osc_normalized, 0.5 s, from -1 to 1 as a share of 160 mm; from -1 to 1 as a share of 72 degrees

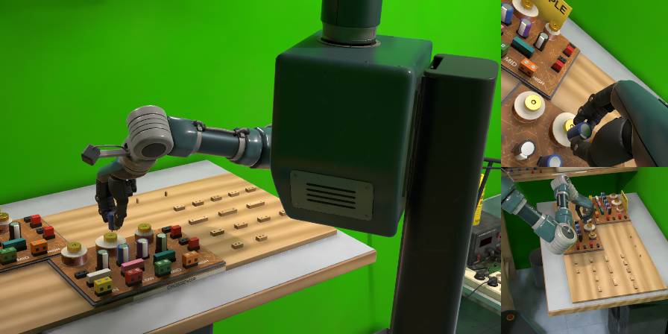R 504 -184 103, 0 0 -100, 85 -53 0, 13, tips 15 32 124, 24 61 125, 5 59 125, -10 43 56, -22 42 51. Base. Camera -150 931 705, 31 -88 -36, -94 -35 4

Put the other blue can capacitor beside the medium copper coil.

[0.098, 0.521, -0.175, 0.000, 0.000, 0.000, 1.00, 0.000, 0.000, 0.000, 0.000, 0.000, 0.000, 0.000, 0.000, 0.000, 0.000, 0.000, 0.000, 0.000, 0.000, 0.000, 0.000, 0.000, 0.000]
